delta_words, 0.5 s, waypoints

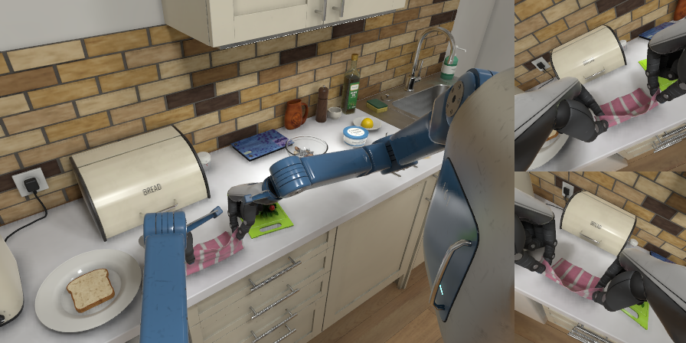R -66 758 779, -19 97 -13, -58 -1 82, 0, tips 21 57 176, 23 76 178, 9 64 89, -14 61 80, -31 59 72. L -198 758 689, 19 97 14, 58 0 -82, 0, tips 22 -56 175, 24 -76 176, 10 -64 89, -14 -61 80, -31 -59 72. Camera 1765, -1 58 82, 100 2 0

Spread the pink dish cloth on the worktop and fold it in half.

R up 1 tipaway 0t501511497i501491497m500500500r500500500l501500500 L up 1 tipnear 1t502482493i503516494m500500500r499500500l501500500
